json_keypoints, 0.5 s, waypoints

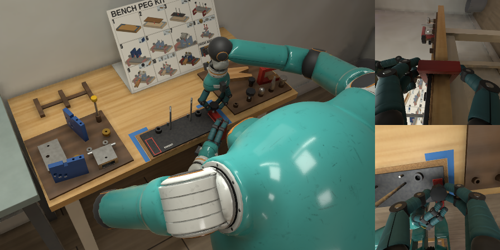R 454 -124 62, 0 -1 -100, -9 -100 1, 24, tips 0 -21 145, 12 21 147, -12 21 146. L 393 -122 -6, 53 -85 0, 1 0 -100, 70, tips 0 47 145, 12 -41 147, -12 -40 147. Base. Camera -203 425 934, 54 -37 -75, -53 -85 3
{"right": {"points": [453.9, -123.3, 182.5, 456.5, -102.1, 62.3, 452.4, -146.3, 62.7], "thumb": [0.0, -20.6, 145.1], "index": [11.5, 21.0, 146.7], "middle": [-11.5, 20.7, 146.1]}, "left": {"points": [329.4, -20.4, -5.7, 393.7, -121.8, -50.8, 393.2, -122.0, 39.6], "thumb": [0.0, 47.1, 144.9], "index": [11.5, -40.6, 146.5], "middle": [-11.5, -40.2, 146.6]}, "base": [0.0, 0.0, 0.000]}

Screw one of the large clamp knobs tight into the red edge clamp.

{"right": {"points": [454.2, -122.9, 182.8, 459.2, -99.6, 62.6, 449.8, -148.0, 63.0], "thumb": [0.0, -23.9, 145.3], "index": [11.5, 24.1, 146.8], "middle": [-11.5, 23.7, 146.3]}, "left": {"points": [329.1, -20.5, -5.0, 393.4, -121.9, -42.7, 392.8, -122.1, 33.1], "thumb": [0.0, 21.9, 141.5], "index": [11.5, -23.7, 144.4], "middle": [-11.5, -23.4, 144.4]}, "base": [0.0, 0.1, 0.000]}
